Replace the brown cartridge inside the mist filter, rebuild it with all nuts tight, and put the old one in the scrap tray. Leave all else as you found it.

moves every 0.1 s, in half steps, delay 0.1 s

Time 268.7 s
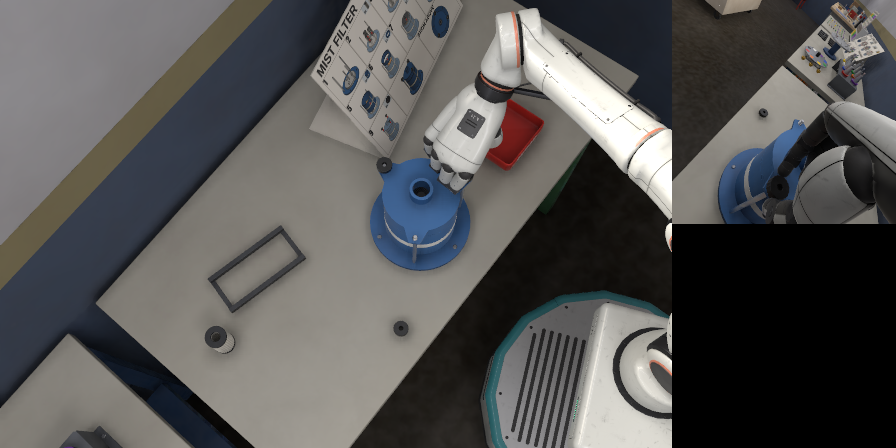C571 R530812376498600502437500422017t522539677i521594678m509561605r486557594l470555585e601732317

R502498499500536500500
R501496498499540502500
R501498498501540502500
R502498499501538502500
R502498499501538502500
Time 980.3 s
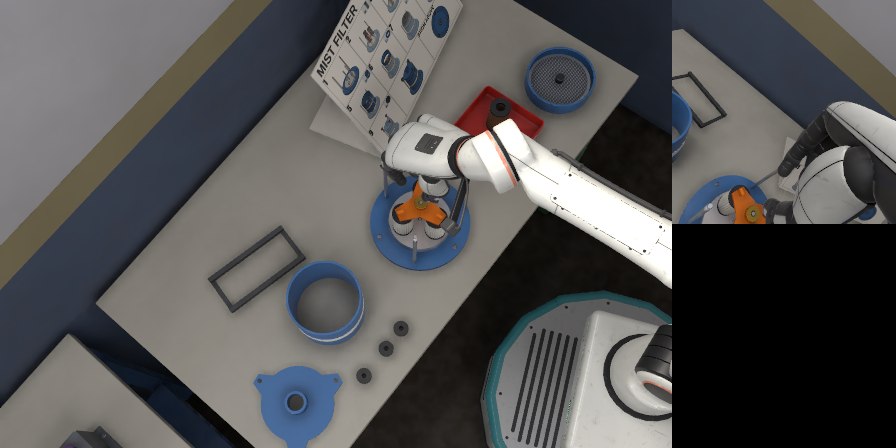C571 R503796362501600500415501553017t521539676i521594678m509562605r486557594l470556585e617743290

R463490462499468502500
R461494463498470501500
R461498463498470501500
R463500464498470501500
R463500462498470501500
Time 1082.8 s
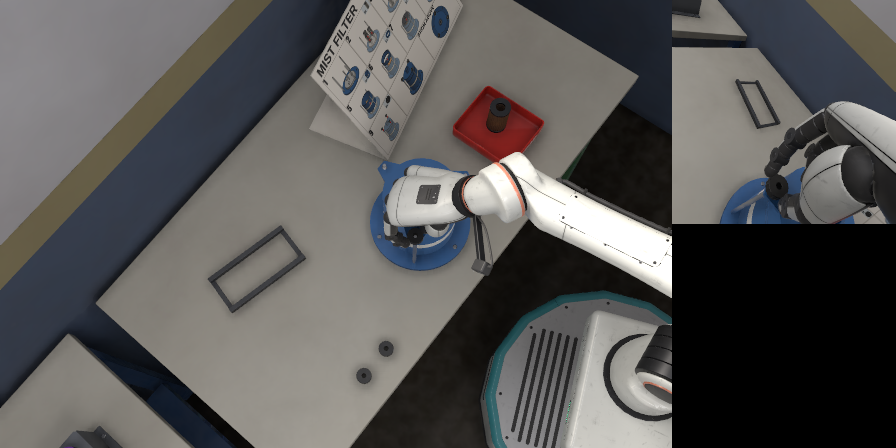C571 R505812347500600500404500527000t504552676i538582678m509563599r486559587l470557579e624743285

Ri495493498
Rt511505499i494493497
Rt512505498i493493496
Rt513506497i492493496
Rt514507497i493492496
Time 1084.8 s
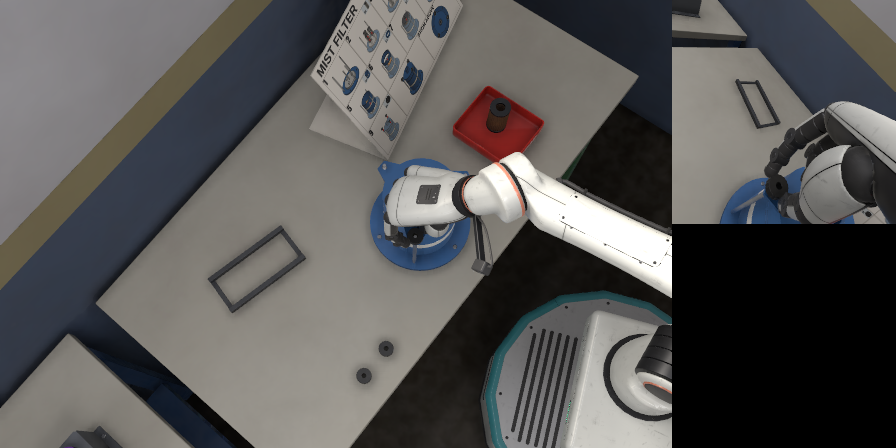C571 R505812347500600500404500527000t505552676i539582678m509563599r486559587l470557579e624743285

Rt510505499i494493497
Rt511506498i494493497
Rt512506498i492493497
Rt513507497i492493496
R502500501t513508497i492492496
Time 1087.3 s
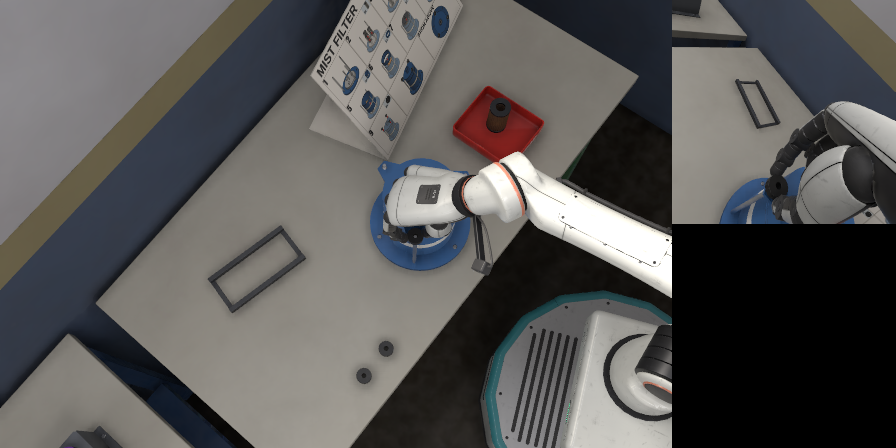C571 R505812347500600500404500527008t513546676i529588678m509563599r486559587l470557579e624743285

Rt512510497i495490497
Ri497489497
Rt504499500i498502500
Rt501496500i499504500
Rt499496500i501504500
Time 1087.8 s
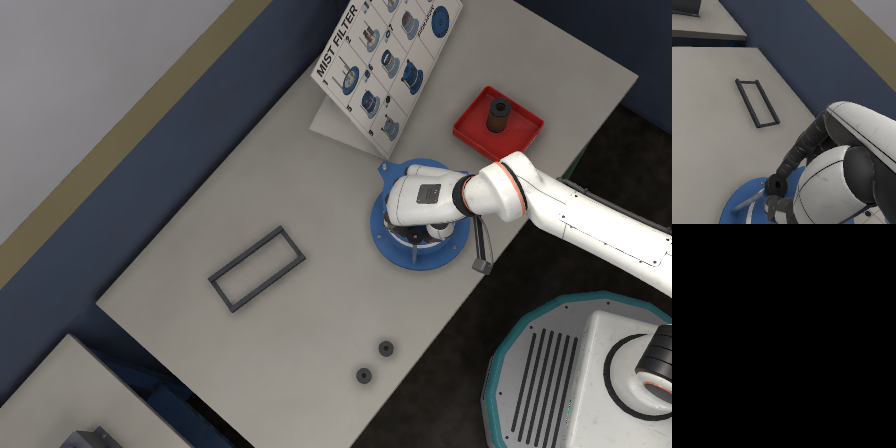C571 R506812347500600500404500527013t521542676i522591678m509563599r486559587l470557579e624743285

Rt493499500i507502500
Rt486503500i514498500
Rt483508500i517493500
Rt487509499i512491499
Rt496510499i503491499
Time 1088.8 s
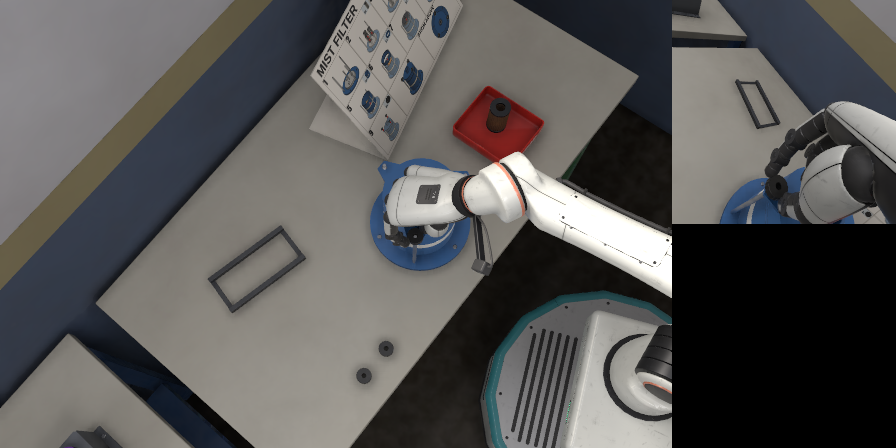C571 R505812347500600500404500527000t506551676i538583678m509563599r486559587l470557579e624743285

Rt512506498i493493496
Rt512506498i492492497
Rt513507497i492492496
Rt512508497i492491497
Rt511510497i493490497
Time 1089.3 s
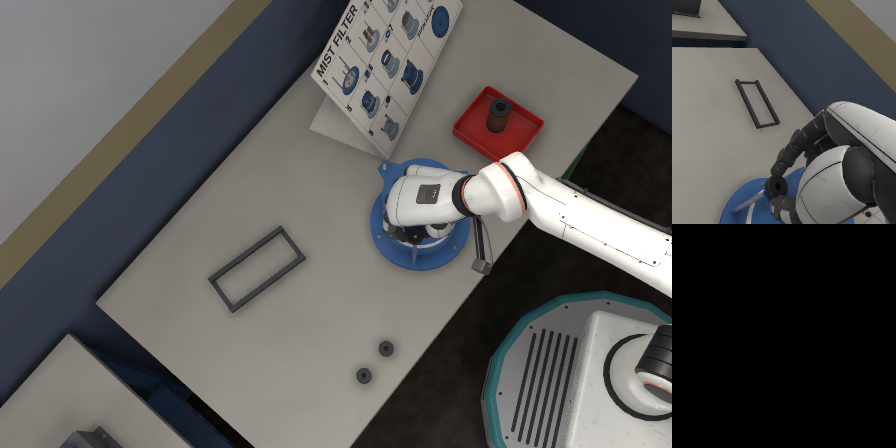C571 R505812347500600500404500527009t516545676i528588678m509563599r486559587l470557579e624743285

Rt510511497
Rt504499500i497501500
Rt502496499i499504499
Rt501496499i500505499
Rt496498500i505503500
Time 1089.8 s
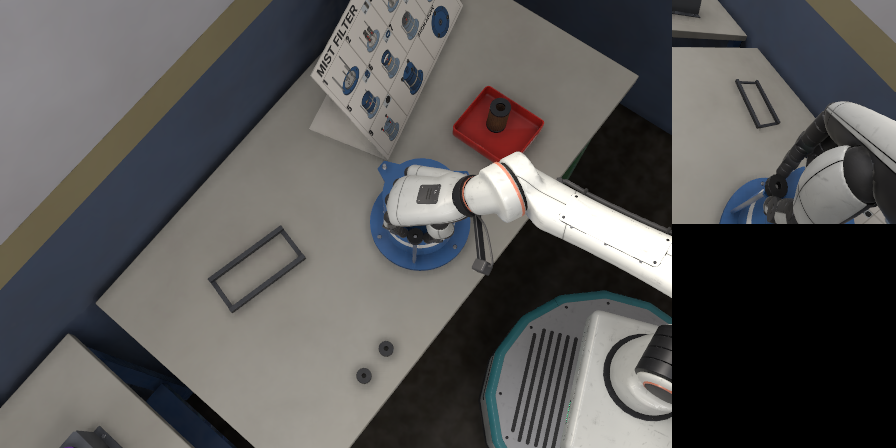C571 R505812347500600500404500527015t522541676i522592678m509563599r486559587l470557579e624743285

Rt488501500i511499500
Rt483506500i516494500
Rt484509500i515491500
Rt492510500i507491500
Rt502511500i499490499
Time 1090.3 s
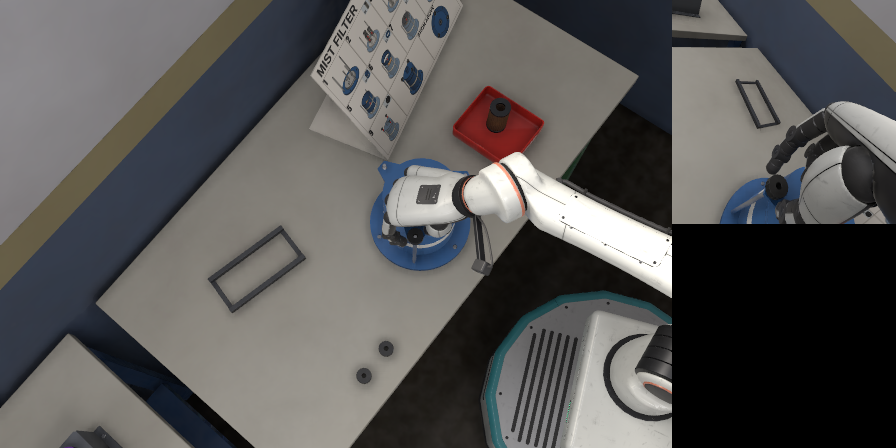C571 R505812347500600500404500527004t502548676i541585678m509563599r486559587l470557579e624743285

Rt508512499i494489497
Rt510507499i494491497
Rt510506499
Rt510505499i494492497
Rt511506499i494493497
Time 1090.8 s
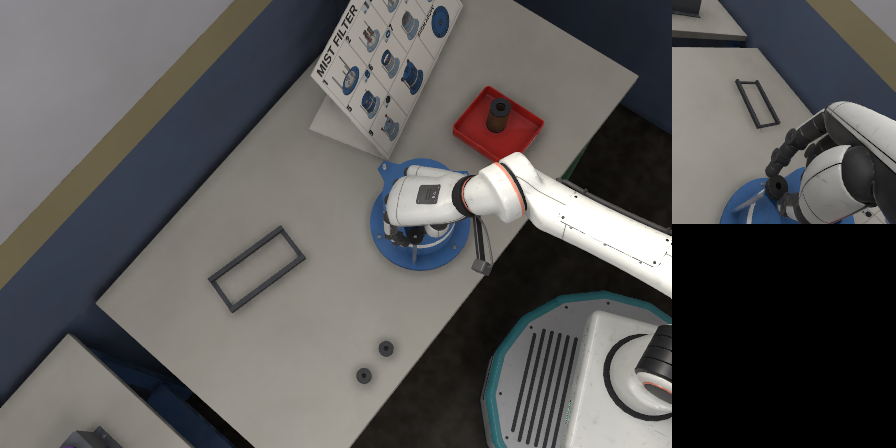C571 R505812347500600500404500527001t506551676i537583678m509563599r486559587l470557579e624743285

Rt513506498i493493497
Rt513507497i492492496
Rt514508497i492491496
Rt513509497i493490496
Rt511511497i495489497
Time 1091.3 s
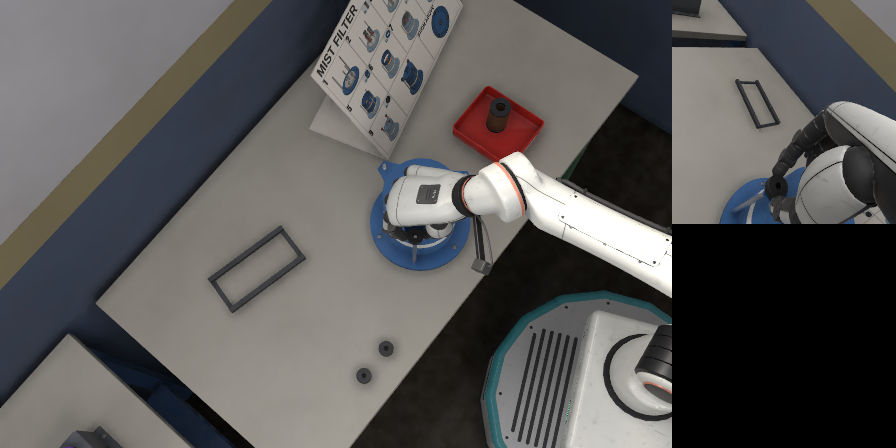C571 R505812347500600500404500527010t517545676i526589678m509563599r486559587l470557579e624743285

Rt505500500i496500500
Rt502498500i498502500
Rt501496499i500504499
Rt498497499i502503499
Rt491499500i508501500
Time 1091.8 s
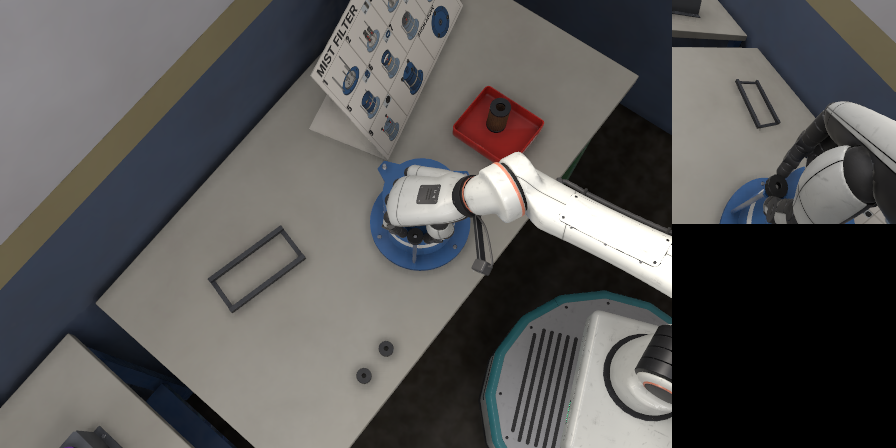C571 R505812347500600500404500527015t521541676i523592677m509563599r486559587l470557579e624743285

Rt484504500i514496500
Rt483508500i516492500
Rt489510500i511491500
Rt499510499i503491499
Rt506511499i496489498
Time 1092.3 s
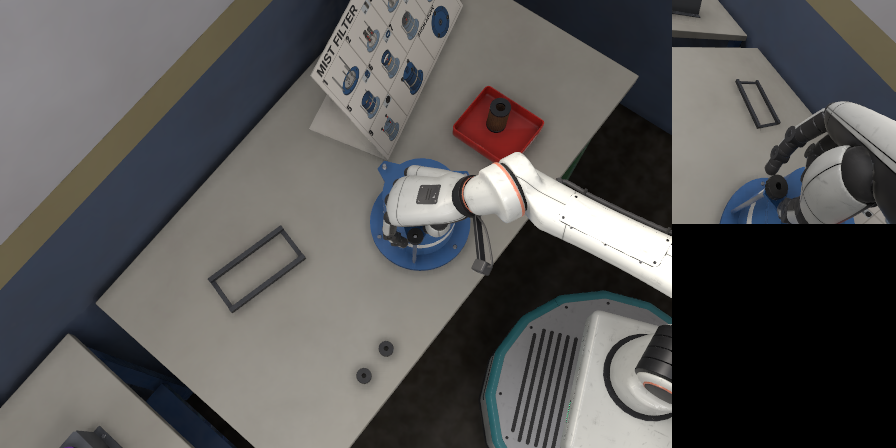C571 R505812347500600500404500527001t502550676i541583678m509563599r486559587l470557579e624743285

Rt509511498i493489497
Rt509506500i494492498
Rt510506499
Rt511505499i495493497
Rt512505498i493493496
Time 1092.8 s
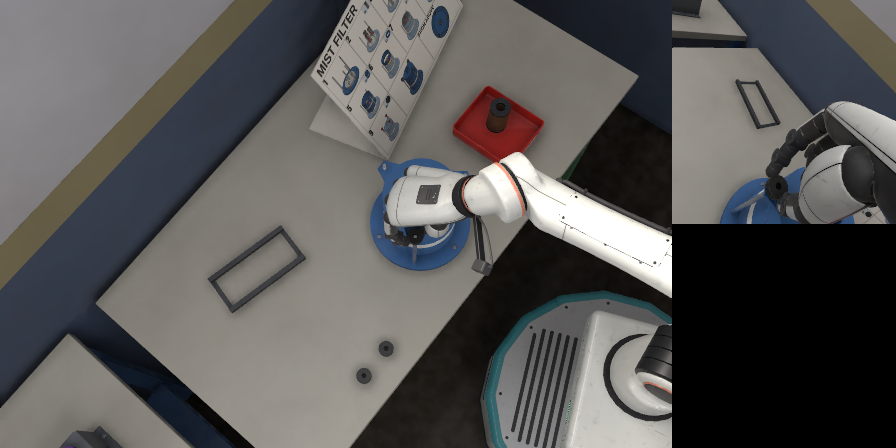C571 R505812347500600500404500527001t506551676i537583678m509563599r486559587l470557579e624743285

Rt513506498i492493496
Rt514507498i492492497
Rt514509497i493491497
Rt512510497i494490497
Rt510511497
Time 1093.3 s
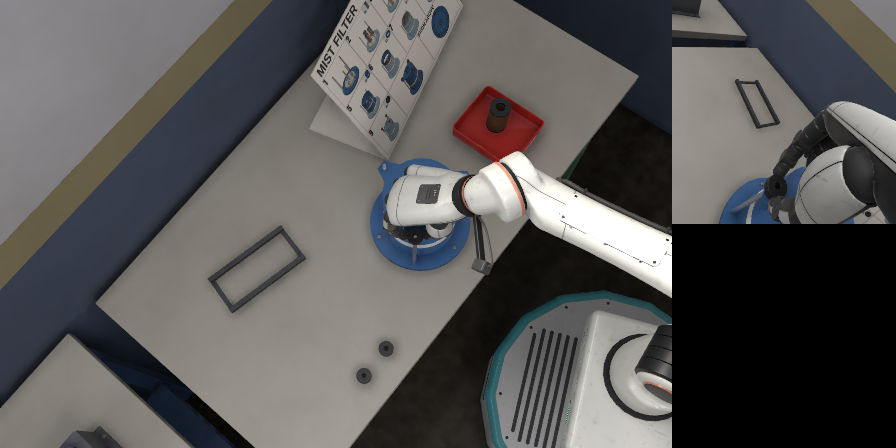C571 R505812347500600500404500527010t518544676i524589678m509563599r486559587l470557579e624743285

Rt504499500i498501500
Rt502496500i499504500
Rt500496499i500504499
R501500498t494498499i505502499
Rt487502500i513498500
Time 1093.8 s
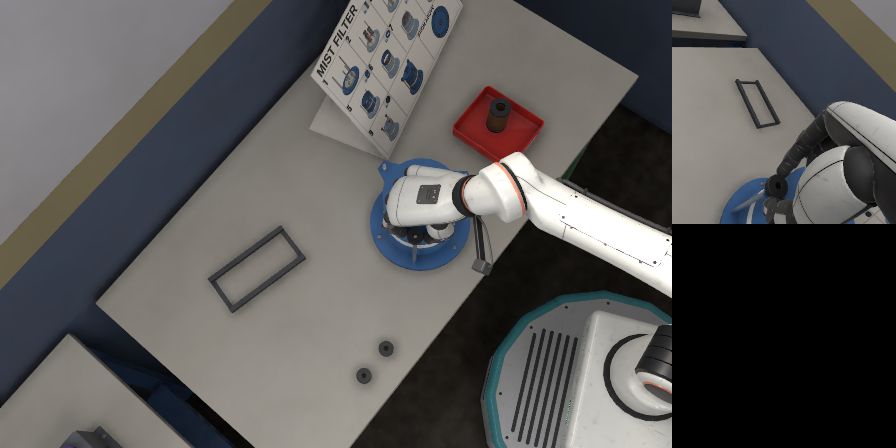C571 R505812347500600500404500527016t520540676i524592677m509563599r486559587l470557579e624743285

Rt482507500i516494500
Rt486509500i514492500
Rt494510499i505491499
Rt504511499i498490498
Rt509511499i494488498
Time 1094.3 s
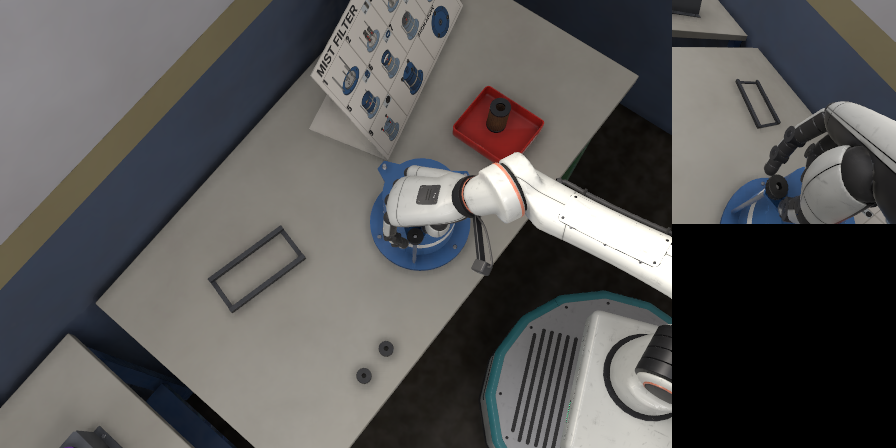C571 R505812347500600500404500527000t503552675i540582677m509563599r486559587l470557579e624743285

Rt510507500i495492498
Rt509506500i495493498
Rt510506499i494493497
Rt511506498i493493497
Rt513506498i493493497
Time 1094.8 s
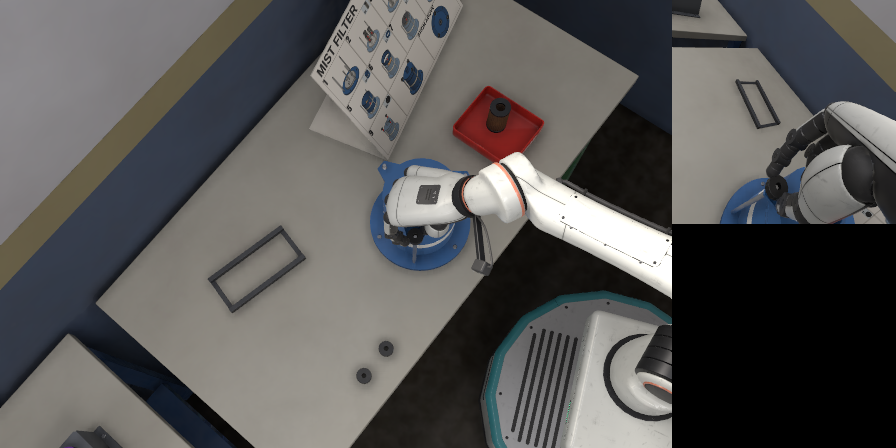C571 R505812347500600500404500527003t507550676i535584678m509563599r486559587l470557579e624743285

Rt514507497i493493496
Rt514508497i493492496
Rt512510497i493491497
Rt511511497i495489497
Rt505500500i496500500
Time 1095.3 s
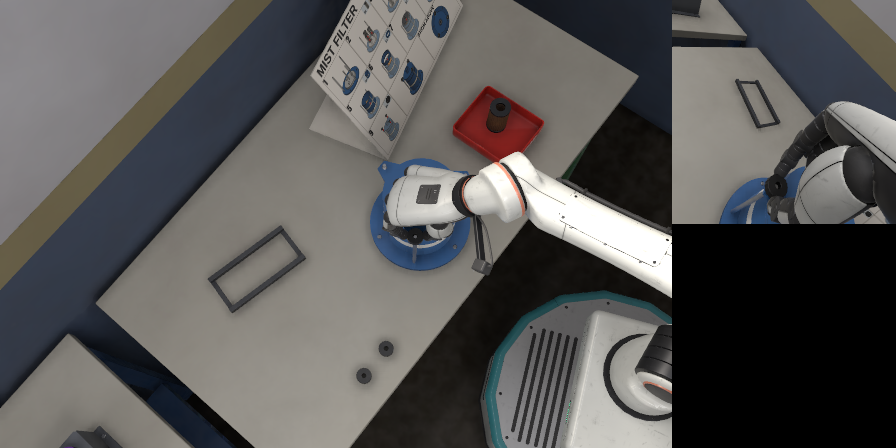C571 R505812347500600500404500527010t519544676i523589678m509563599r486559587l470557579e624743285

Rt503497500i499503500
Rt502496500i500504500
Rt498497499i503503499
Rt490501500i510500500
Rt483506500i515496500
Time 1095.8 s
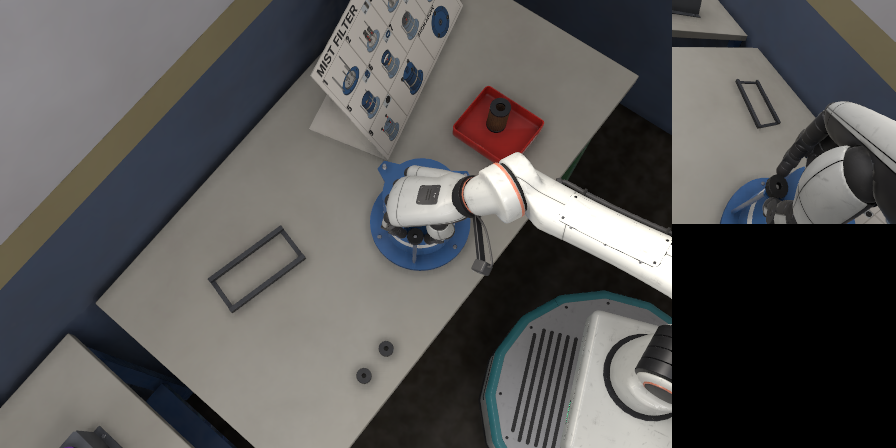C571 R505812347500600500404500527016t518540676i526593678m509563599r486559587l470557579e624743285

Rt483509500i516492500
Rt491509499i509491499
Rt500510499i500490499
Rt507511499i494489498
Rt509511499i494489498
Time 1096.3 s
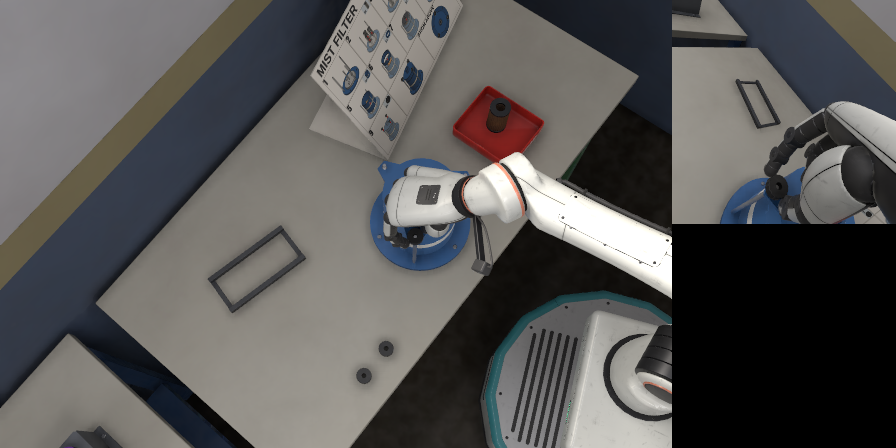C571 R505812347500600500404500527000t504552676i539582678m509563599r486559587l470557579e624743285

Rt509506500i495492498
Rt510506499i495493497
Rt511505499i494493497
Rt512506498i493493496
Rt513506497i493493496
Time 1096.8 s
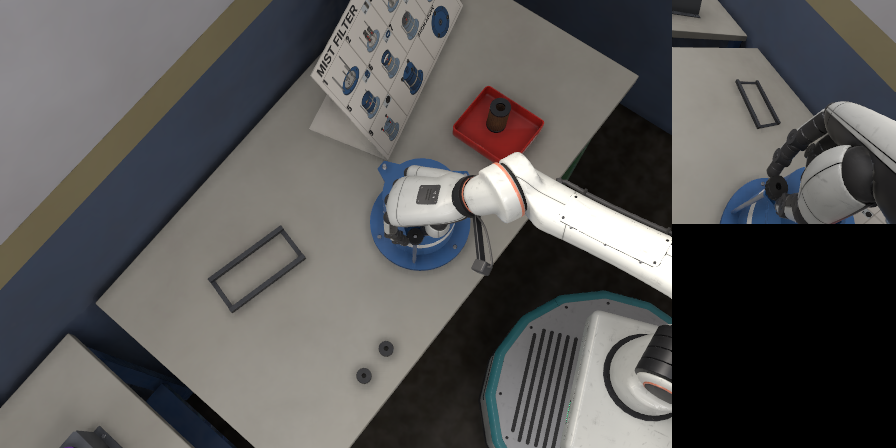C571 R505812347500600500404500527004t509549676i534585679m509563599r486559587l470557579e624743285

Rt513508497i492492496
Rt512509497i493491497
Rt511511497i494490497
Rt509512497
Rt504499500i498502500
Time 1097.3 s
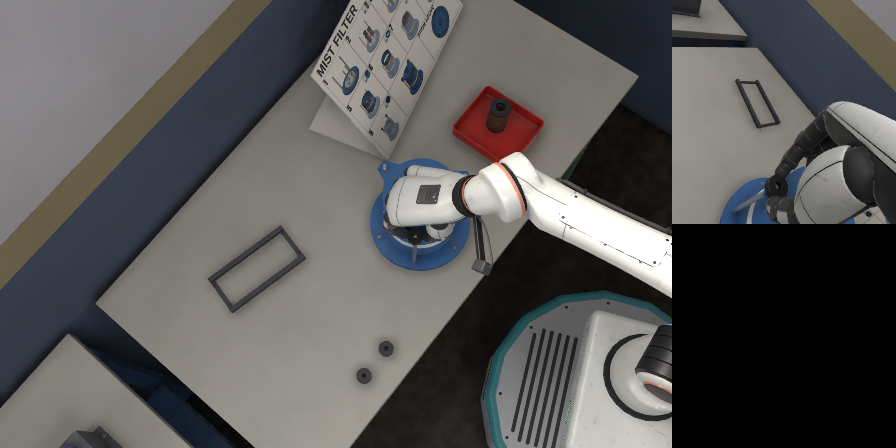C571 R505812347500600500404500527011t520544677i522589678m509563599r486559587l470557579e624743285

Rt502496499i499505500
Rt499496499i501504500
Rt493499500i507502500
Rt486503500i514497500
Rt483508500i517493500
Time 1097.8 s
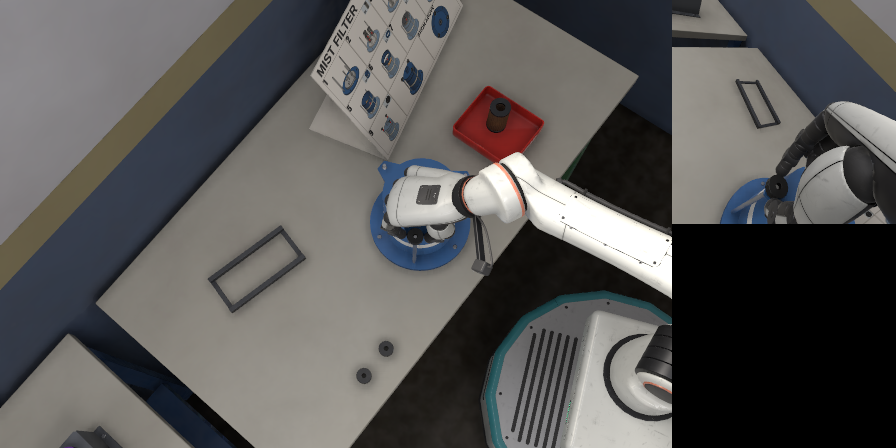C571 R505812347500600500404500527015t514541676i529592678m509563599r486559587l470557579e624743285

Rt487510500i512491500
Rt496510500i504491499
Rt505511499i497489498
Rt509511498i493489497
Rt510507499i494491497
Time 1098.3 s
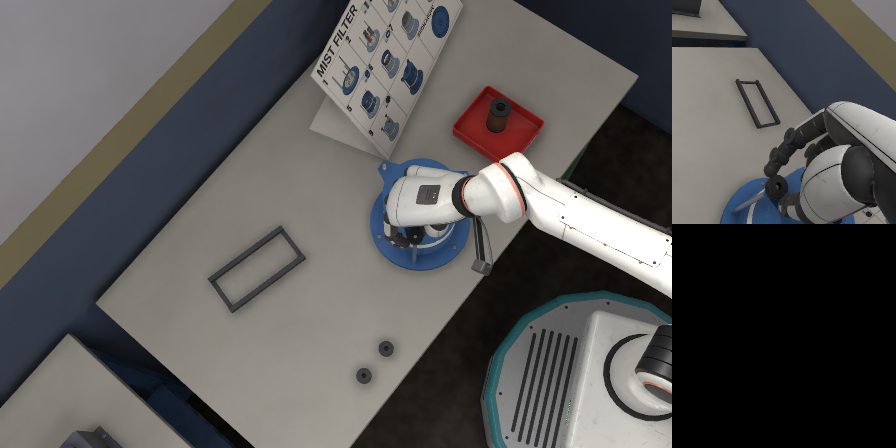C571 R505812347500600500404500527000t504553676i539582678m509563599r486559587l470557579e624743285

Rt510506499i494492497
Rt511505499i495492497
Rt511506498i493493496
Rt512507498i493492497
Rt512507497i492492496
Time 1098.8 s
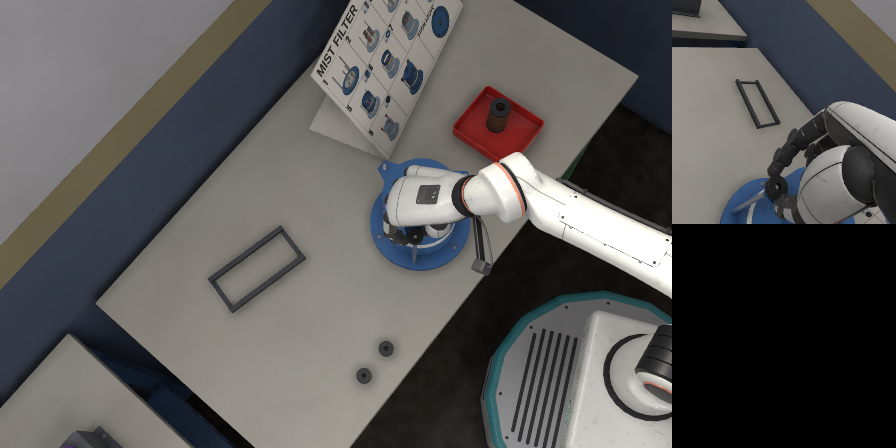C571 R505812347500600500404500527006t510548676i533586678m509563599r486559587l470557579e624743285

Rt513509497i493491497
Rt512510497i494490497
Rt510511497i496490497
Rt504499499i496501499
Rt502496499i498504499
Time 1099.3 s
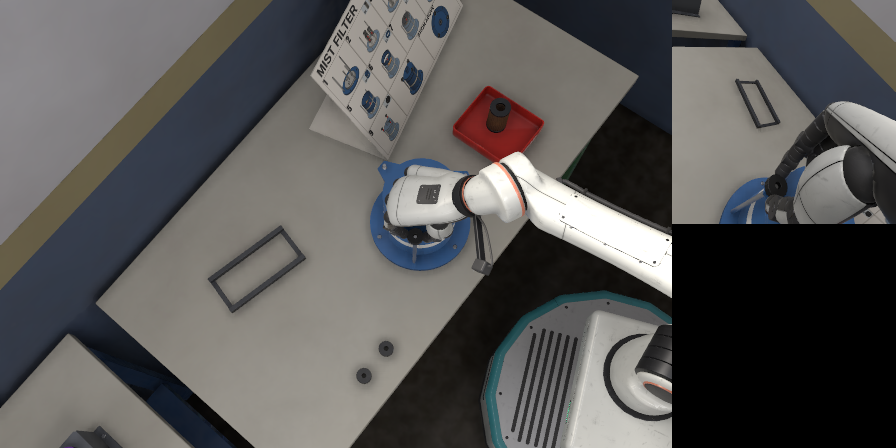C571 R505812347500600500404500527011t521544676i522589678m509563599r486559587l470557579e624743285

Ri500505500
Rt496498500i505503500
Rt488501500i511499500
Rt483506500i516494500
Rt484509500i514492500
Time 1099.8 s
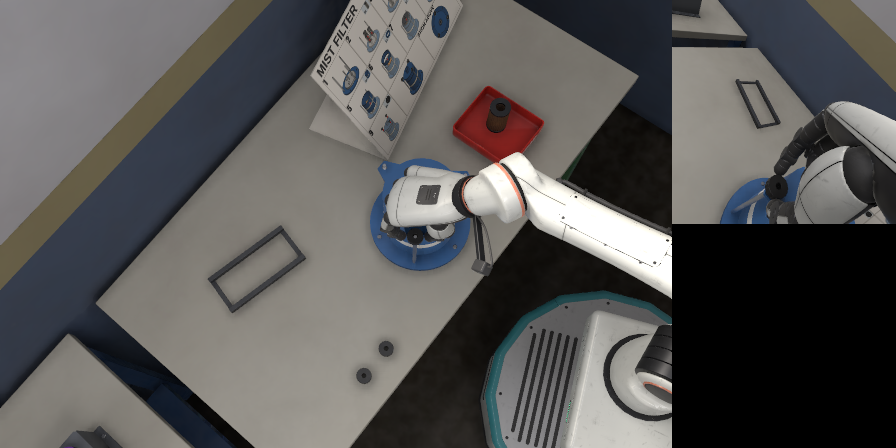C571 R505812347500600500404500527014t510542676i533591678m509563599r486559587l470557579e624743285

Rt492510500i507491500
Rt502510500i499490499
Rt508511499i494488497
Rt510507500
Rt510506499i495492497
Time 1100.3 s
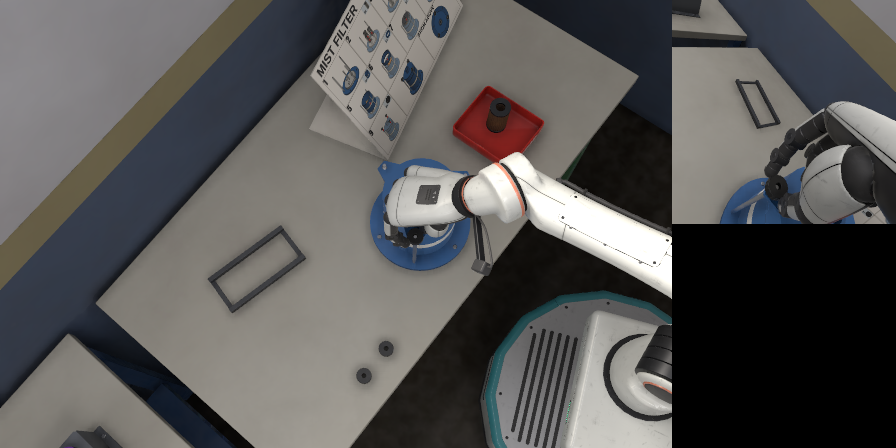C571 R505812347500600500404500527000t504552676i538582678m509563599r486559587l470557579e624743285

Ri495493497
Rt512506499i494493497
Rt513506498i493493497
Rt514506498i492492497
Rt514508497i492491496
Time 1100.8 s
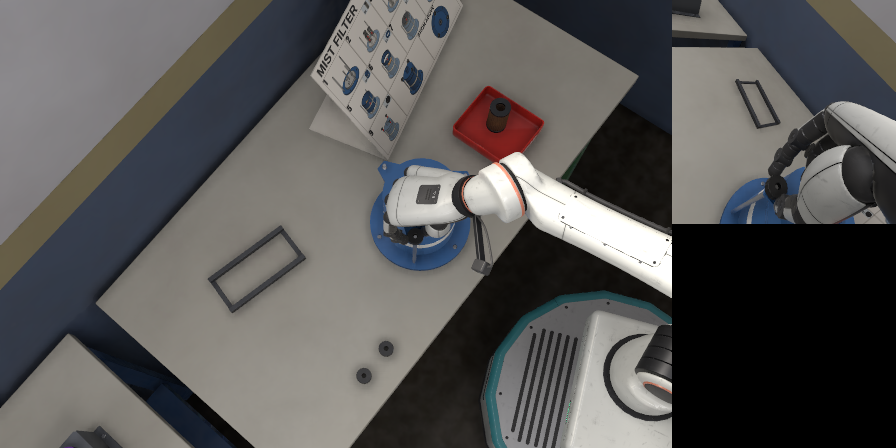C571 R505812347500600500404500527007t511547676i532587679m509563599r486559587l470557579e624743285

Rt513509497i493490496
Rt511511496i495489496
Rt505500499i496500499
Rt502498500i498502500
Rt501496500i499504500
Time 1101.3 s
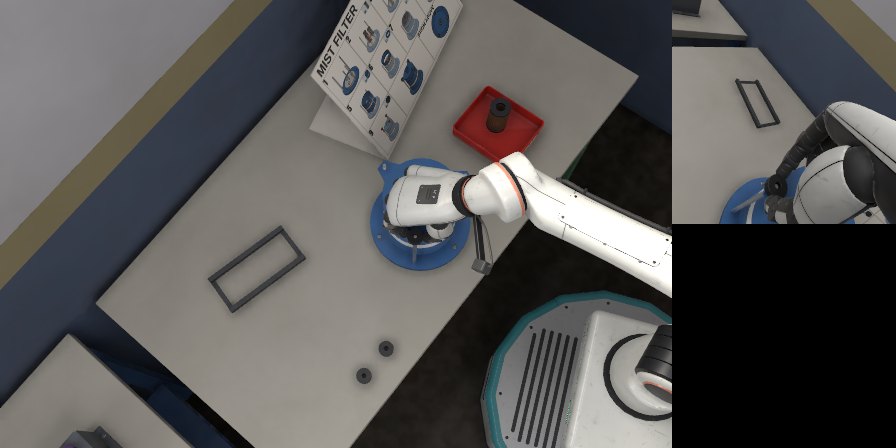C571 R505812347500600500404500527012t521543676i522590678m509563599r486559587l470557579e624743285

Rt499497500i502503500
Rt492499500i509501500
Rt485504500i515497500
Rt482509500i516492500
Rt488510500i510491500
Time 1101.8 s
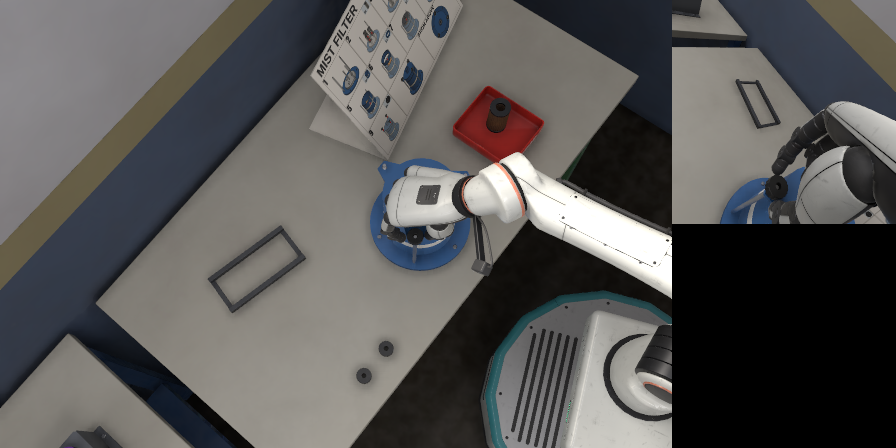C571 R505812347500600500404500527011t507544676i537589678m509563599r486559587l470557579e624743285

Rt498510499i502491499
Rt507511499i496489498
Rt510511498i494489497
Rt510506500i495492498
Rt510506499i495493497
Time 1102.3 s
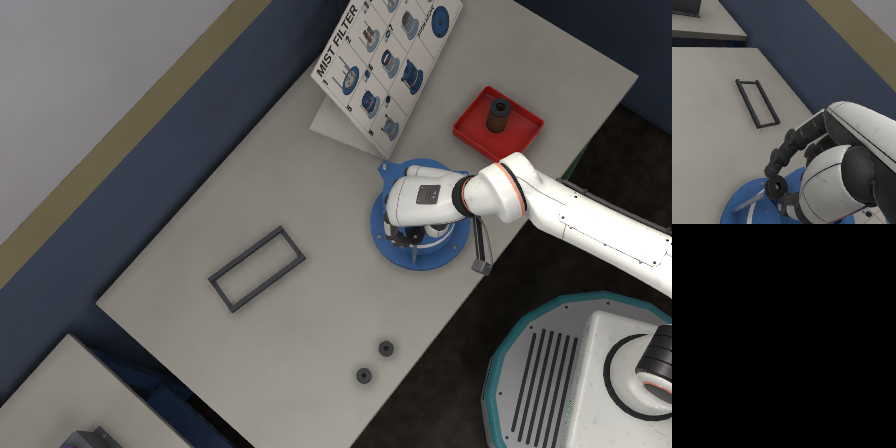C571 R505812347500600500404500527000t505552676i538582678m509563599r486559587l470557579e624743285

Rt511505499i494493497
Rt512505498i493493496
Rt513506498i492493497
Rt514508497i492492496
Rt514509497i493491497
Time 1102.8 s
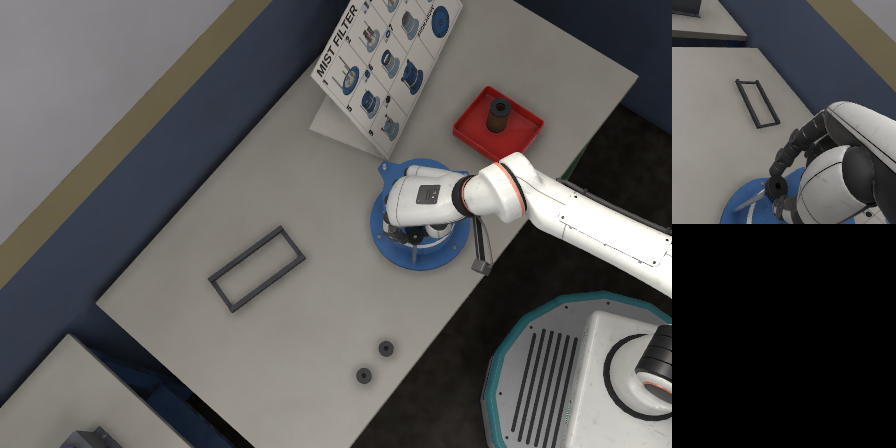C571 R505812347500600500404500527008t512546676i530587678m509563599r486559587l470557579e624743285

Rt512511497i494490497
Rt510511497
Rt504499499i497501499
Rt502496499i499504499
Ri500504500
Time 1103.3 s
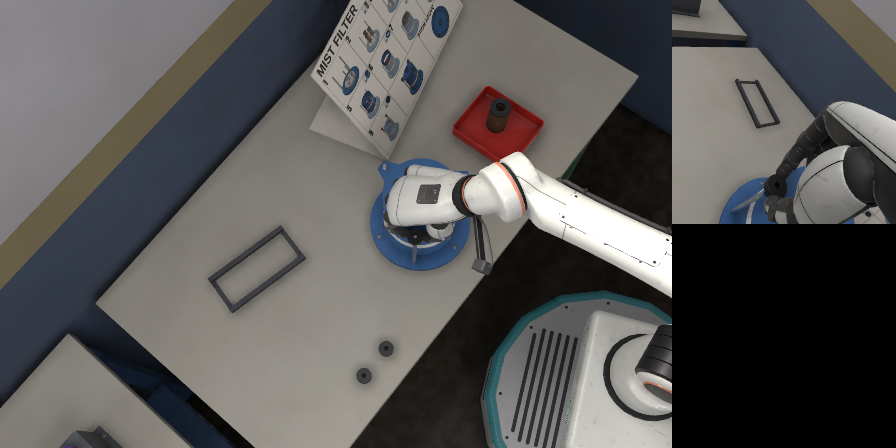C571 R505812347500600500404500527013t521542676i522591678m509563599r486559587l470557579e624743285

Rt495498500i506502500
Rt487502500i512498500
Rt482507500i516493500
Rt485509500i514492500
Rt494510500i506491499
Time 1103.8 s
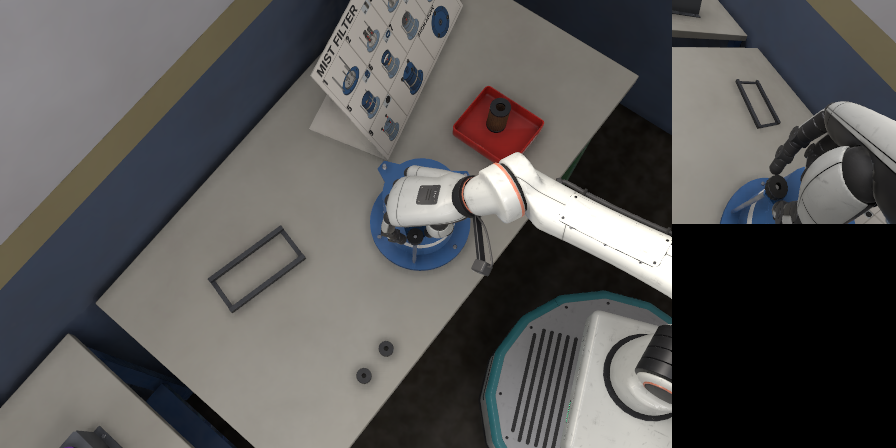C571 R505812347500600500404500527008t504546676i539587678m509563599r486559587l470557579e624743285

Rt504511499i498490498
Rt509512499i494489497
Rt510507500i494492498
Rt510505500
Rt510505499i494493498
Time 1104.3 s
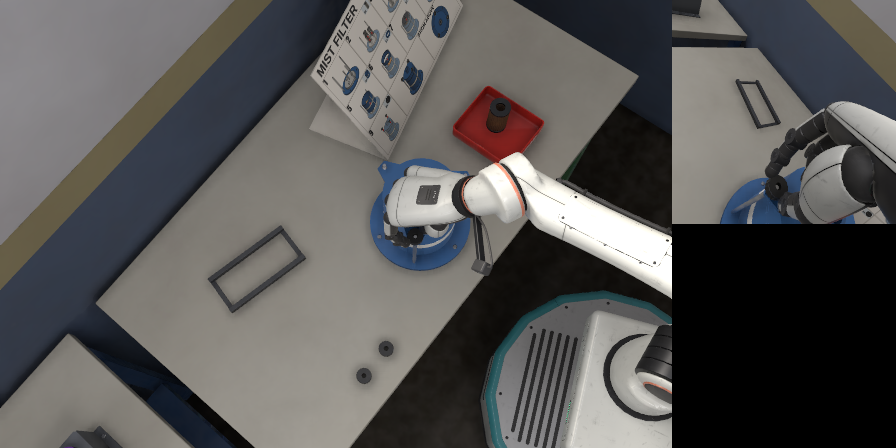C571 R505812347500600500404500527000t505552676i538583678m509563599r486559587l470557579e624743285

Rt511505498i494493497
Rt512506498i493493497
Rt513507497i492493496
Rt513508497i492492496
Rt513510497i494491497
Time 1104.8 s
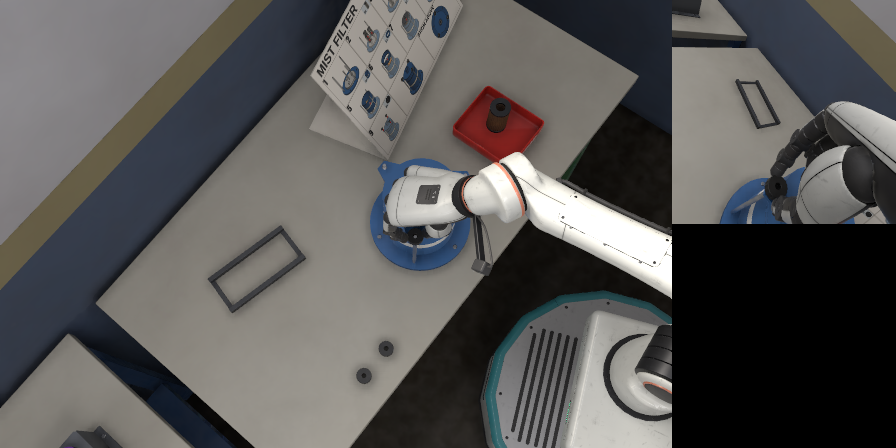C571 R505812347500600500404500527009t514545676i527588678m509563599r486559587l470557579e624743285

Rt511511497i496490497
Rt506500500i497500500
Rt503497500i498503500
Rt502496500i499505500
Rt498498500i503503500
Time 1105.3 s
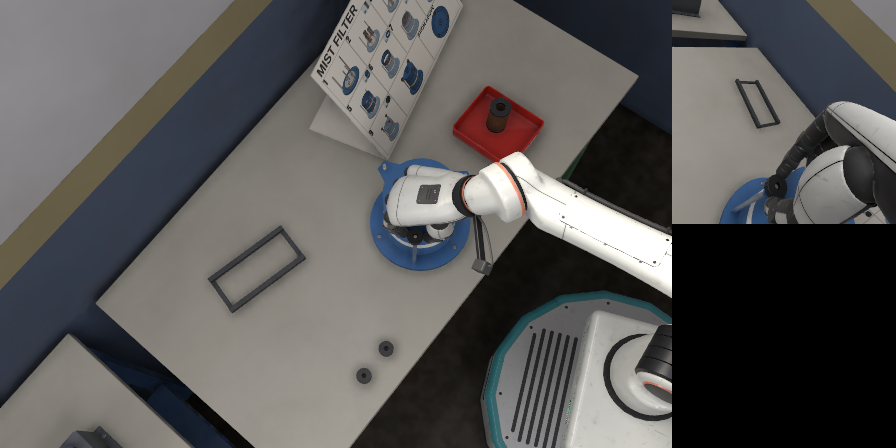C571 R505812347500600500404500527015t521541676i522591678m509563599r486559587l470557579e624743285

Rt490501500i510500500
Rt484505500i516495500
Rt483509499i515492499
Rt491509499i509491499
Rt500510499i500491499
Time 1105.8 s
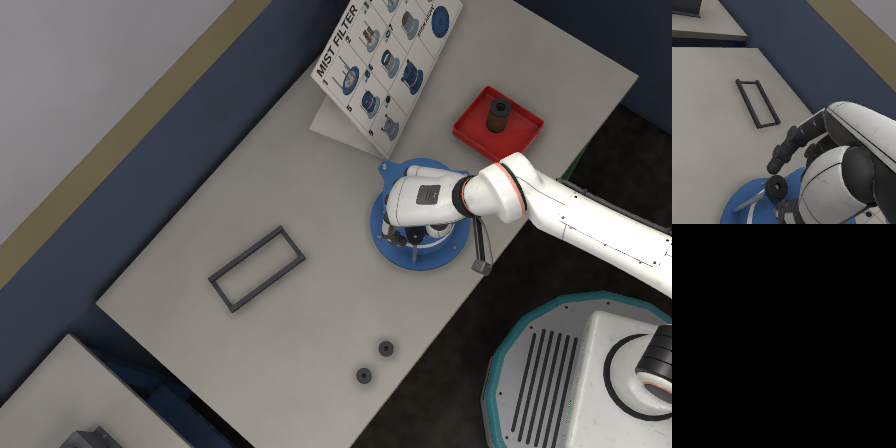C571 R505812347500600500404500527005t502548676i541585678m509563599r486559587l470557579e624743285

Rt507511499i495489498
Rt509511499i494489497
R502500501t510506500i495492498
Ri494493497
Rt511505499
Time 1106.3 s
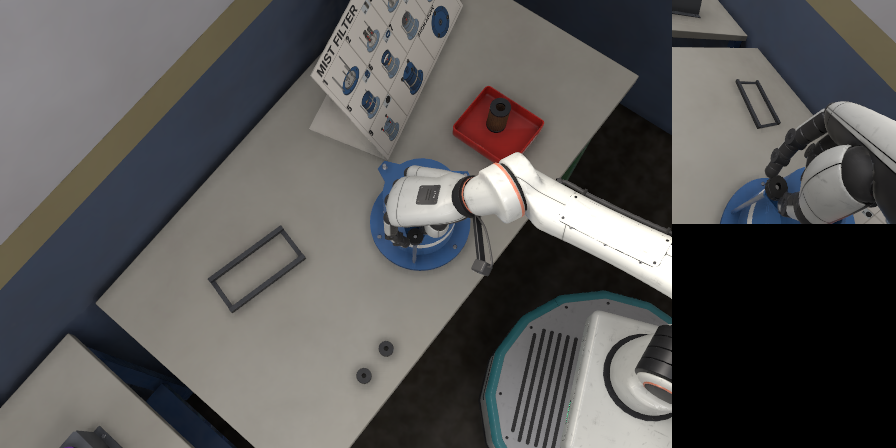C571 R505812347500600500404500527001t506551676i537583678m509563599r486559587l470557579e624743285

Rt512506498i493493497
Rt513506497i492492496
Rt514507497i492492496
R502500501500502500500t513509497i493491497
Rt512510497i495490497
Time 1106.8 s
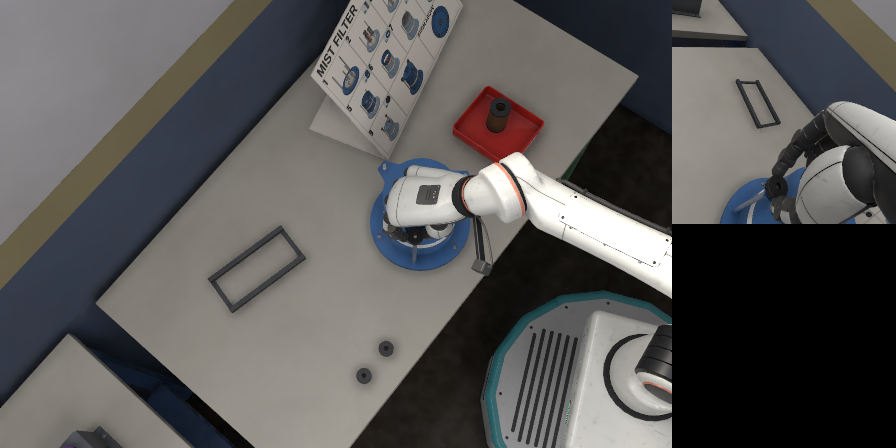C571 R505812347500600500404500528009t515545676i527588678m509563599r486559587l470557579e624743285

Ri497489497
Rt504498500i497502500
Rt503496500i498505500
Rt501496500i501505500
Rt494498500i507502500
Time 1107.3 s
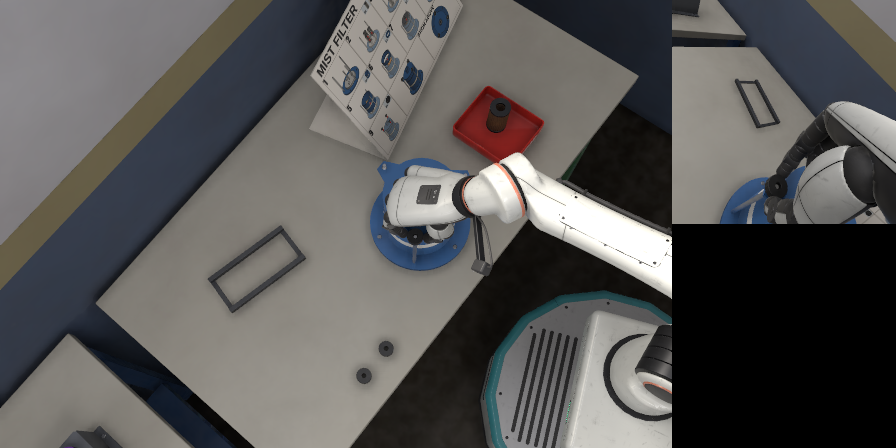C571 R505812347500600500404500528015t521541676i522592678m509563599r486559587l470557579e624743285

Rt486503500i514497500
Rt482508500i516492500
Rt487510499i512491499
Rt496510499i503491499
Rt505511499i497490498
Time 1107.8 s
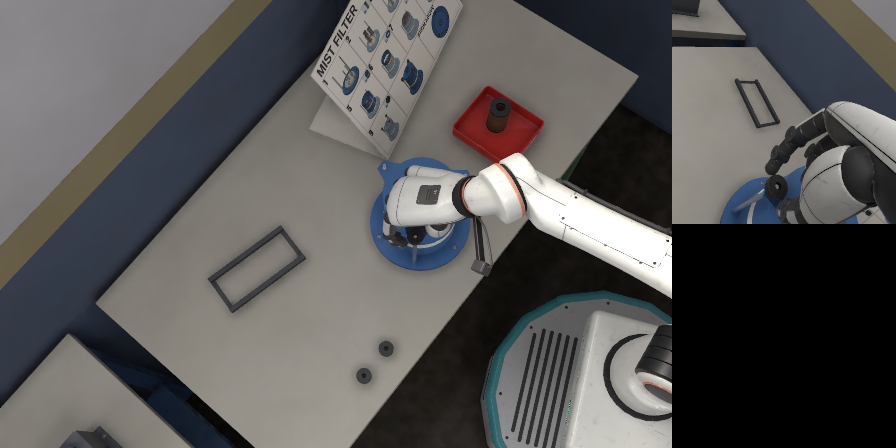C571 R505812347500600500404500528002t502550676i541584678m509563599r486559587l470557579e624743285

Rt509511499i494489497
Rt510507500i495491498
Rt510506500i495492498
Rt510505499i494493497
Rt512505498i493493496
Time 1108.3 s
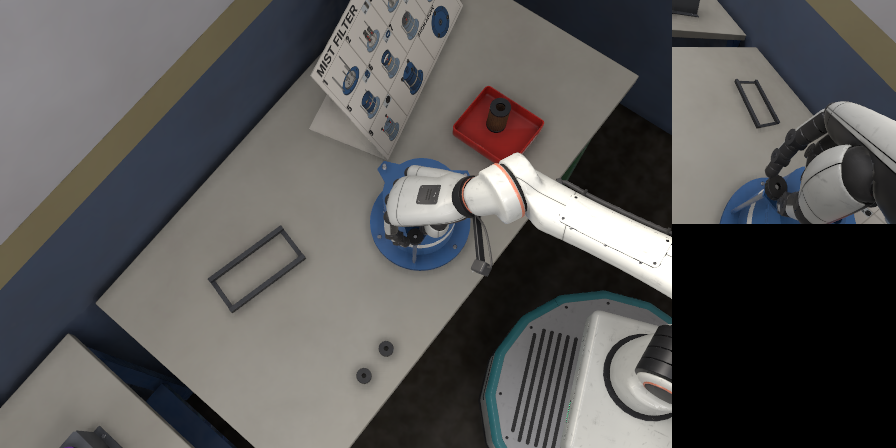C571 R505812347500600500404500528000t506551676i537583678m509563599r486559587l470557579e624743285

Rt513505498i492493497
Rt515506498i492493497
Rt515508498i492492497
Rt514509497i493491496
Rt512511497
